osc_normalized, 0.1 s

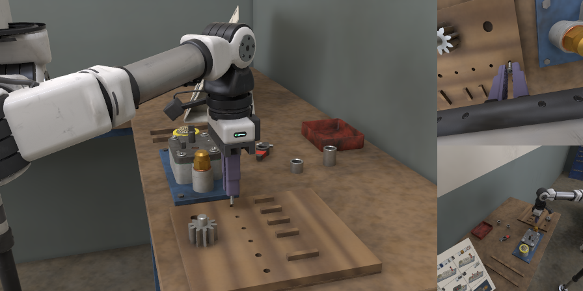R 569 -171 54, 0 0 -100, 0 100 0, 10. Base. Camera 400 -822 383, 21 91 -36, 97 -24 -3

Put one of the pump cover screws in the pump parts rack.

[0.000, 0.000, 0.000, 0.000, 0.000, -0.007, 1.00, 0.000, 0.000, 0.000]
